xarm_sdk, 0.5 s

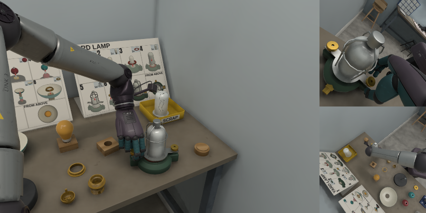R 485 44 58, 0 1 -100, -62 -79 0, 35, tips 15 22 124, 24 72 125, 6 72 125, -10 40 67, -21 39 60. Camera 6 -278 558, 77 39 -50, 48 -87 6
arm.set_servo_cartesian([484.9, 44.2, 57.7, -179.9, 0.3, -38.0])
arm.set_gripper_position(310)
arm.move_thumb(15.1, 21.6, 124.0)
arm.move_index(24.2, 71.7, 125.1)
arm.move_middle(6.4, 71.5, 125.0)
arm.move_ring(-9.9, 40.0, 66.6)
arm.move_little(-21.4, 39.3, 59.9)

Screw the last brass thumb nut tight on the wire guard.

arm.set_gripper_position(180)
arm.move_thumb(15.2, 27.7, 124.0)
arm.move_index(24.2, 63.6, 125.1)
arm.move_middle(6.4, 61.9, 125.1)
arm.move_ring(-9.9, 40.0, 66.7)
arm.move_little(-21.0, 38.5, 59.3)
